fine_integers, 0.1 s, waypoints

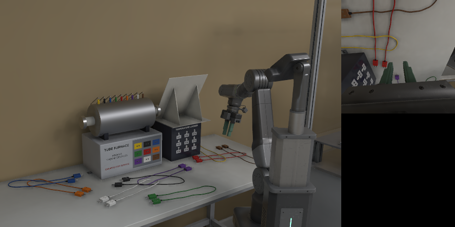R 537 108 164, -14 22 -97, -83 -56 0, 24. Base. Camera -1393 466 781, 97 -3 -25, -2 -100 1
53661,10809,16421,-26491,13963,3497,2380,0,0,0

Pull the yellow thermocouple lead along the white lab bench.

53661,10809,16221,-26439,13916,3433,2380,42,46,0
